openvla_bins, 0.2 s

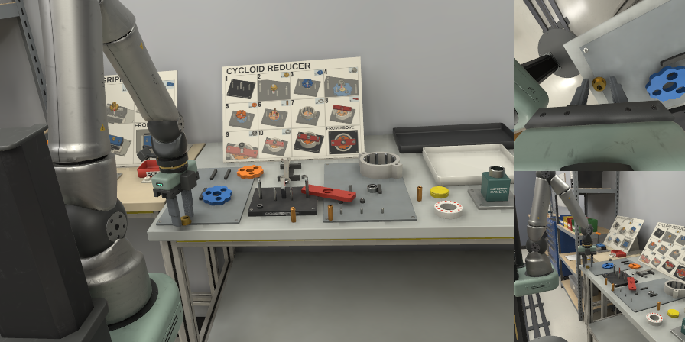R -172 105 1095, 10 92 39, 46 -39 80, 38. Base. Camera 518, -10 -92 -39

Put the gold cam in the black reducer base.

128 128 128 128 128 128 1 128 128 128
